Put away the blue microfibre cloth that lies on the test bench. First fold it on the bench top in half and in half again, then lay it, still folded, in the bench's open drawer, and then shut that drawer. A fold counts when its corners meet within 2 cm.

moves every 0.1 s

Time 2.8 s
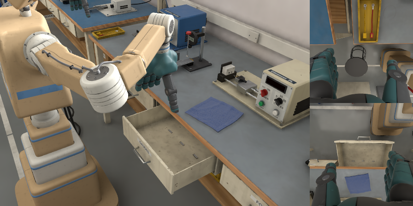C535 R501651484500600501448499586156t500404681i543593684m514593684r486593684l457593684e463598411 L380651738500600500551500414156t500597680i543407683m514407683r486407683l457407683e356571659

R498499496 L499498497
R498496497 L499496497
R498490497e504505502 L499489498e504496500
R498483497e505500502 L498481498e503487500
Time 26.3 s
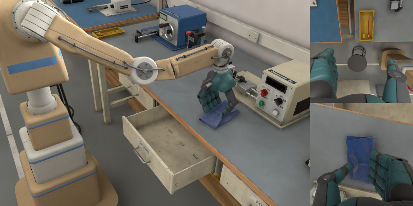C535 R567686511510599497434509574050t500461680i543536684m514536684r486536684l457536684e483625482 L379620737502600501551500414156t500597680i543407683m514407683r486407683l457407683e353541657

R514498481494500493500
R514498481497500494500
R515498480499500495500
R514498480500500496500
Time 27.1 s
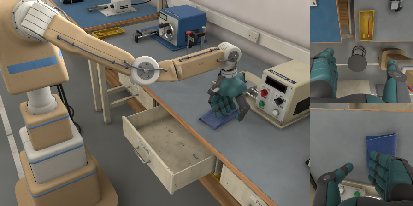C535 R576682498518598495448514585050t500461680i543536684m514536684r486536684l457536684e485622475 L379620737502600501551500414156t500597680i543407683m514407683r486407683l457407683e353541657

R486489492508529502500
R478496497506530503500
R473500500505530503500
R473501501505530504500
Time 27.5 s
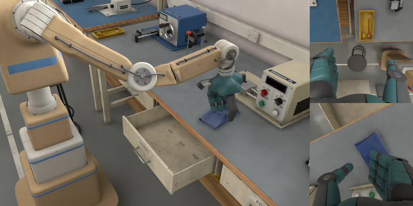C535 R568680497514599497490504599050t500461680i543536684m514536684r486536684l457536684e482626469 L379620737502600501551500414156t500597680i543407683m514407683r486407683l457407683e353541657

R472501501505531504500
R472501501504531504500
R473503500504530504500
R476504500505530504500
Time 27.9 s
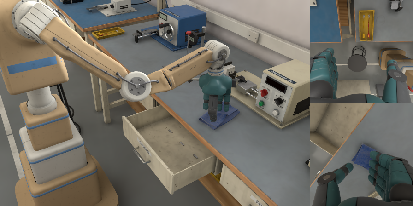C535 R557681498508600499535498594050t500461680i543536684m514536684r486536684l457536684e477631463 L379620737502600501551500414156t500597680i543407683m514407683r486407683l457407683e353541657

R483506500505529503500
R492510499505527502500
R497511499505522502500
R499508499504516501500
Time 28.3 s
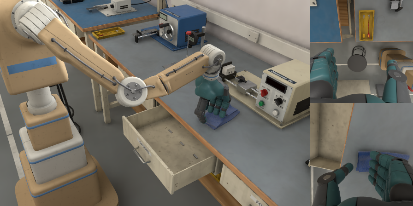C535 R552685498506600503569494572050t500461680i543536684m514536684r486536684l457536684e475634461 L379620737502600501551500414156t500597680i543407683m514407683r486407683l457407683e353541657

R499504498502509500500
hold
hold
hold
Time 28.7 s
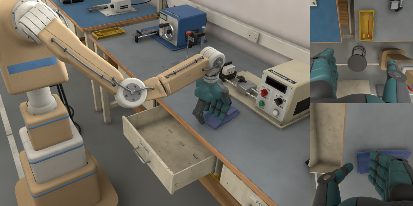C535 R552686498506600504574493566050t500461680i543536684m514536684r486536684l457536684e474634460 L379620737502600501551500414156t500597680i543407683m514407683r486407683l457407683e353541657

R501497499
R505489501t500499500i500501500m500501500r500501500l500501500
R511481504
R524485510500500501500
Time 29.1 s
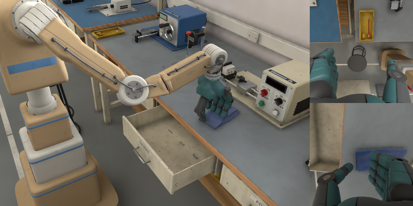C535 R554683499506600504574493567050t500460680i543536684m514536684r486536684l457536684e476632462 L379620737502600501551500414156t500597680i543407683m514407683r486407683l457407683e353541657

R535494514
R534504515500499501500
R528509511
R516513506
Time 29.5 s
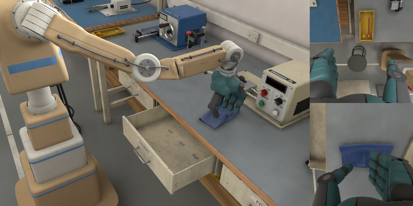C535 R569684505502600504574495567051t500460680i543537684m514537684r486537684l457537684e487618479 L379620738502600502551500414156t500597680i543407683m514407683r486407683l457407683e353541657

R505514501
R498512498
hold
hold
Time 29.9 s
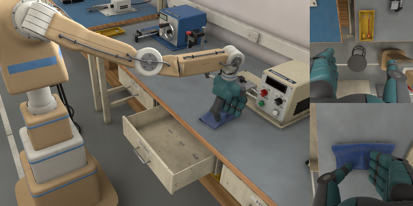C535 R570689506504600504574495567051t500460680i543537684m514537684r486537684l457537684e487617482 L379620737503600502551500414156t500597680i543407683m514407683r486407683l457407683e353540657

hold
R498499499
hold
hold
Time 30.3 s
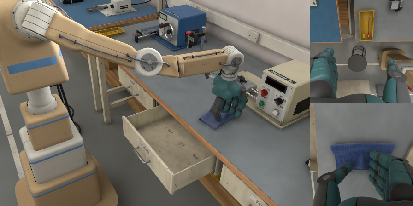C535 R571689506504600504574494567051t500460680i543537684m514537684r486537684l457537684e487617482 L379620737502600501551500414156t500597680i543407683m514407683r486407683l457407683e353541657

R497499498
R496501498
R496502499
R497502499
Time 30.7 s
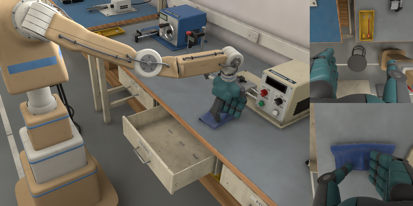C535 R570690506504600504574494567051t500460680i543537684m514537684r486537684l457537684e487618482 L379620737502600501551500414156t500597680i543407683m514407683r486407683l457407683e353541657

R498502498
R498502498
R497498498 L499498496
L500498496
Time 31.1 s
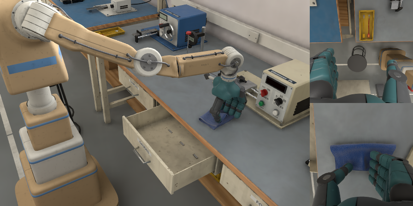C535 R570690506504600504574495567051t500460680i543537684m514537684r486537684l457537684e487617482 L379620737502600501551500414156t500597680i543407683m514407683r486407683l457407683e353541657

hold
R498499499
hold
hold
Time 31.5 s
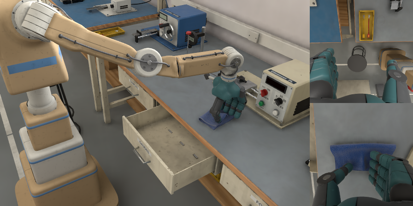C535 R570690506504600504574495567051t500460680i543537684m514537684r486537684l457537684e487617482 L379620737502600501551500414156t500597680i543407683m514407683r486407683l457407683e353541657

R497499498t500496501i500503500m500503500r500503500l500503500
R496499497t500489501i500509500m500509500r500509500l500509500
R495499496t500486500i500510500m500510500r500510500l500510500
R494500495t500486500
